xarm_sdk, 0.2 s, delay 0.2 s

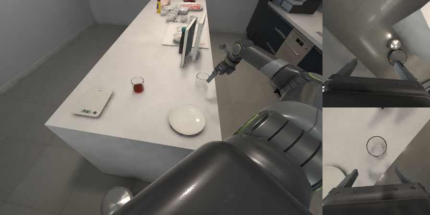R 458 -670 148, 34 0 -94, 0 -100 0, 110. L 471 640 480, 0 0 -100, 0 -100 0, 110. Camera 118 -45 637, 52 -37 -77, -57 -82 0
right.set_servo_cartesian([458.3, -670.5, 148.0, -179.9, -19.8, 0.0])
right.set_gripper_position(850)
left.set_servo_cartesian([470.6, 639.8, 480.4, -180.0, 0.1, 0.0])
left.set_gripper_position(850)

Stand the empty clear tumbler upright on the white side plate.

right.set_servo_cartesian([498.2, -675.8, 132.7, -180.0, -19.8, 0.0])
left.set_servo_cartesian([471.0, 639.8, 480.4, -180.0, 0.0, 0.0])
